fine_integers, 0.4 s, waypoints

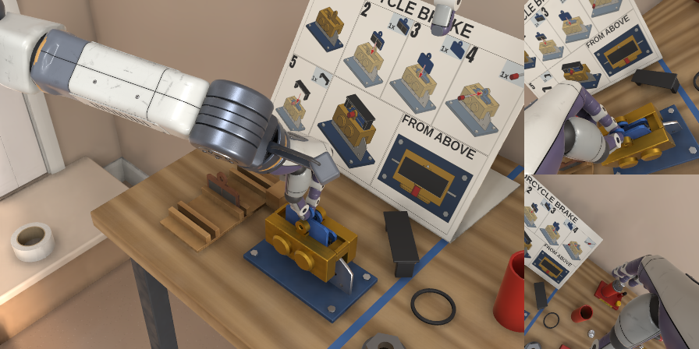R 622 -66 1319, 0 0 -100, 100 0 0, 96, tips 15 -12 123, 21 106 124, 4 106 125, -13 107 122, -28 104 102. L 599 92 990, 4 -3 -100, -100 -8 -4, 0, tips 15 -40 123, 17 -50 125, 6 -45 63, -10 -43 56, -22 -42 51. Camera 131 -275 1554, 55 52 -65, 68 -74 -2
62201,-6568,131874,-22214,-22210,5,9600,1493,-1194,12310,2112,10563,12425,394,10617,12531,-1256,10667,12163,-2815,10435,10223,59943,9202,99041,-22988,21269,-739,0,1529,-3999,12333,1684,-4988,12518,612,-4487,6276,-1033,-4297,5604,-2221,-4218,5084

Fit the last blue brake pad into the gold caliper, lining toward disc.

62168,-6555,131933,-22213,-22219,-4,9600,1493,-1193,12310,2112,10562,12425,394,10616,12531,-1256,10666,12164,-2815,10434,10224,59956,9300,98536,-22993,21275,-732,0,1591,-4694,12086,1758,-4252,12256,613,-4493,6275,-1045,-4320,5601,-2181,-4224,5081
